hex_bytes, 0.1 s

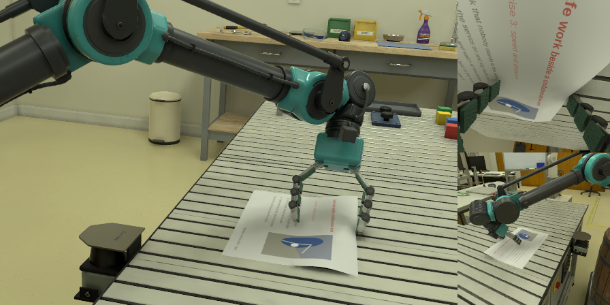R 196 389 867, -17 82 -55, 95 0 -30, 103. Camera 1201, 2 30 96, 100 -6 0

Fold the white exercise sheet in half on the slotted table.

7E57F47DB76980E86F1D4
